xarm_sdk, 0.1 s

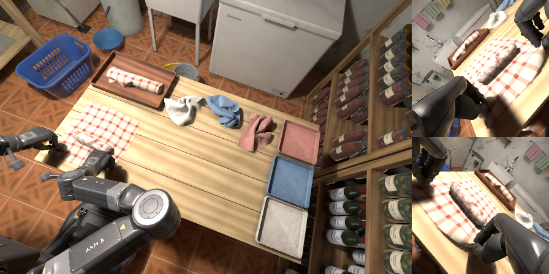R 365 -98 35, 2 1 -100, 97 26 2, 0, tips 16 30 123, 21 44 124, 4 46 125, -12 47 122, -28 49 109. L 367 118 37, 2 0 -100, -96 27 -2, 0, tips 14 -42 124, 22 -50 125, 4 -46 125, -13 -47 122, -28 -49 109. Base. Camera 290 -489 858, 39 4 -92, 33 -94 9
right.set_servo_cartesian([364.9, -98.3, 35.4, 178.6, -0.2, 104.9])
right.set_gripper_position(0)
right.move_thumb(15.7, 30.3, 123.4)
right.move_index(21.0, 44.4, 123.6)
right.move_middle(4.3, 45.5, 125.0)
right.move_ring(-12.1, 47.4, 122.0)
right.move_little(-27.6, 48.6, 108.7)
left.set_servo_cartesian([367.4, 117.6, 36.8, -178.6, 0.2, -105.5])
left.set_gripper_position(0)
left.move_thumb(14.3, -41.7, 123.9)
left.move_index(21.8, -49.5, 125.4)
left.move_middle(3.7, -46.1, 125.2)
left.move_ring(-12.7, -46.7, 121.8)
left.move_little(-27.6, -48.5, 109.4)
base.move(0.0, 0.0, 0.0)

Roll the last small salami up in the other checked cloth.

right.set_servo_cartesian([365.5, -98.2, 37.9, 178.5, -0.2, 104.9])
right.set_gripper_position(5)
right.move_thumb(15.4, 33.3, 122.6)
right.move_index(20.5, 43.6, 123.5)
right.move_middle(3.7, 45.0, 124.8)
right.move_ring(-12.1, 48.1, 122.0)
right.move_little(-27.7, 48.5, 108.7)
left.set_servo_cartesian([368.1, 117.7, 39.4, -178.6, 0.2, -105.5])
left.move_thumb(15.3, -44.7, 122.9)
left.move_index(20.8, -47.5, 124.3)
left.move_middle(3.7, -48.1, 124.2)
left.move_ring(-12.7, -49.7, 121.8)
left.move_little(-27.6, -51.0, 109.4)
base.move(-0.1, 0.1, 0.0)
